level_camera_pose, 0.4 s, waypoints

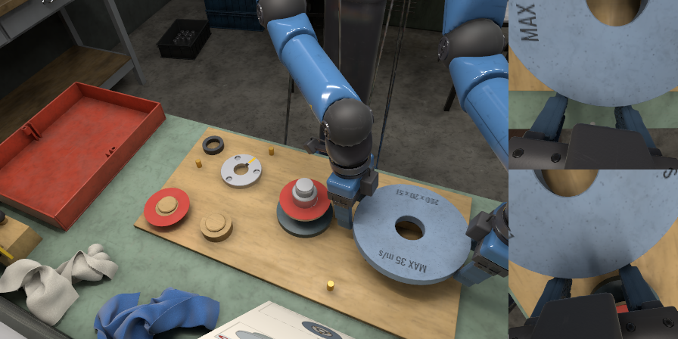R 135 616 403, 13 99 -8, -58 1 -82, 60. L 314 611 279, -12 99 9, 58 0 81, 60. Base. Camera 1526, -8 76 65, 99 10 0
R534654351513599492442501418060 L578653320488599509558500581060 B500500500

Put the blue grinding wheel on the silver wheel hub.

R529638353514598490443500418059 L570638324486599510558500582060
